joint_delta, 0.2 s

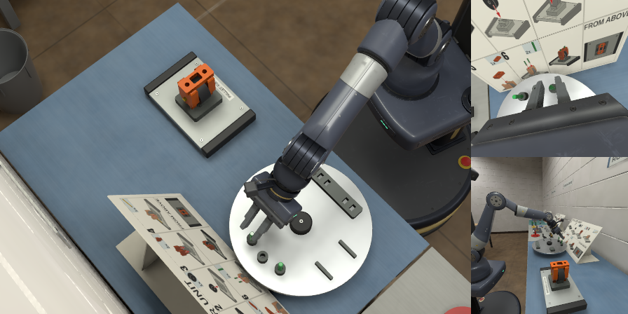R joints -26 36 67 -10 40 15, 651 260 80, 59 17 -79, 27 -96 0, 24. Torso joints 391. Base. Camera 842 655 1482, -15 -37 -92, -90 44 -2

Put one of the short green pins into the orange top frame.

R499506511495483506500 B500500500
